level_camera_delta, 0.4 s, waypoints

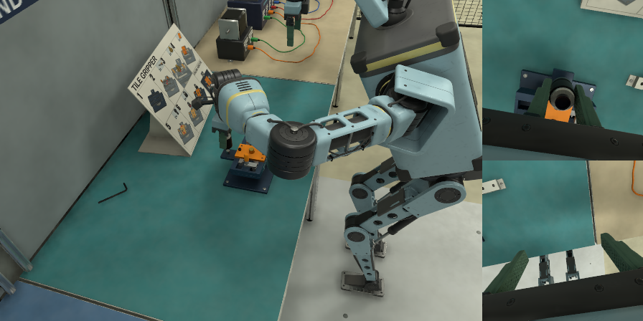R 136 625 1227, 0 100 0, 30 0 96, 110. L -103 771 865, -12 99 4, 30 0 95, 33. Base. Camera 880, -5 70 71, 100 7 0

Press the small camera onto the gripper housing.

R500499500 L501512500500500500467 B499500500
